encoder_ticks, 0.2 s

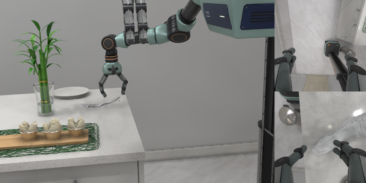R joints 8 52 66 52 -83 -24, 413 -614 971, -1 -1 -100, 100 9 -1, 70, tips 0 -44 146, 12 42 147, -12 42 147. L joints -6 142 117 -43 63 -71, 411 361 1343, 0 0 -100, 0 -100 0, 126, tips 0 75 145, 12 -74 147, -12 -74 147. Torso joints 906. Camera 485 1097 1415, -10 -96 -25, -99 12 -4
2134,2641,2803,2636,1103,1778,70,0,-44,146,12,42,147,-12,42,147,1978,3665,3385,1554,2762,1236,126,0,75,145,12,-74,147,-12,-74,147,906

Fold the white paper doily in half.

2163,2629,2774,2607,1092,1652,83,0,-51,146,12,49,147,-12,50,147,1978,3664,3385,1554,2763,1236,126,0,75,145,12,-74,147,-12,-74,147,906
